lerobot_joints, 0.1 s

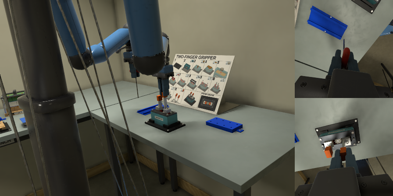R joints -34 4 98 0 -102 47, 396 1 956, 0 0 -100, -22 -98 0, 13. L joints 3 4 108 0 -113 -85, 452 232 1012, 0 0 -100, -99 -13 0, 16. Torso joints 843. Base. Camera -410 -699 1238, 68 68 -27, 68 -72 -10
{"right_j1.pos": -34.4, "right_j2.pos": 4.3, "right_j3.pos": 98.0, "right_j4.pos": 0.0, "right_j5.pos": -102.2, "right_j6.pos": 46.9, "right_grip.pos": 14, "left_j1.pos": 2.7, "left_j2.pos": 4.3, "left_j3.pos": 108.3, "left_j4.pos": 0.3, "left_j5.pos": -112.6, "left_j6.pos": -85.2, "left_grip.pos": 17, "t1.pos": 842.8, "forward.pos": 0.0, "left.pos": 0.0, "turn_left.pos": 0.0}

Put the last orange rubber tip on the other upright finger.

{"right_j1.pos": -34.4, "right_j2.pos": 4.3, "right_j3.pos": 97.7, "right_j4.pos": 0.0, "right_j5.pos": -102.0, "right_j6.pos": 46.9, "right_grip.pos": 0, "left_j1.pos": 2.7, "left_j2.pos": 4.3, "left_j3.pos": 108.3, "left_j4.pos": 0.3, "left_j5.pos": -112.6, "left_j6.pos": -85.2, "left_grip.pos": 9, "t1.pos": 842.8, "forward.pos": 0.0, "left.pos": 0.0, "turn_left.pos": 0.0}
